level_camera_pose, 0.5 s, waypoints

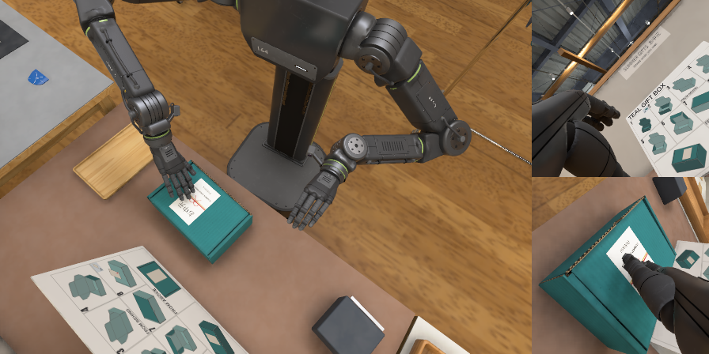R -215 765 360, -34 94 -5, 67 20 -72, 25, tips 47 87 62, 22 120 81, 4 128 86, -15 122 82, -34 103 72. L 112 662 212, -43 61 -67, 38 79 47, 81, tips 12 11 103, 18 -89 104, 3 -89 105, -10 -89 102, -23 -86 87. Base. Camera 861, 5 91 42, 100 -6 0
R446691340466594495567520428025t500500500i500500500m500500500r500500500l500500500 L528665303457561433538579547081t500500500i500500500m500500500r500500500l500500500 B500500500

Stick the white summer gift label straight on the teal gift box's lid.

R436670365466594495567520428025t499500501l500499500 Lt500499500i500500499l500498499
